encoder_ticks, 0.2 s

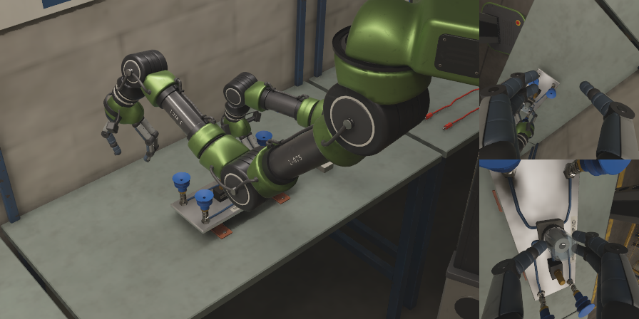R joints 8 20 69 -4 -71 -168, 570 -290 121, -35 13 -93, -87 32 37, 37, tips 0 -27 145, 12 28 147, -12 27 147. L joints -18 37 80 -16 -84 -155, 690 55 350, -7 -1 -100, 98 17 -7, 64, tips 0 41 145, 12 -40 146, -12 -40 146. Torso joints 795. Base. Camera -142 1070 1284, 38 -70 -60, -89 -46 -2
2144,2280,2833,2006,1236,140,37,0,-27,145,12,28,147,-12,27,147,1848,2468,2955,1867,1093,281,64,0,41,145,12,-40,146,-12,-40,146,795,0,0,2048

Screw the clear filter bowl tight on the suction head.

2150,2276,2840,1959,1217,299,22,0,-9,139,12,11,141,-12,12,143,1848,2468,2957,1867,1092,281,64,0,41,145,12,-40,146,-12,-40,146,795,0,0,2048
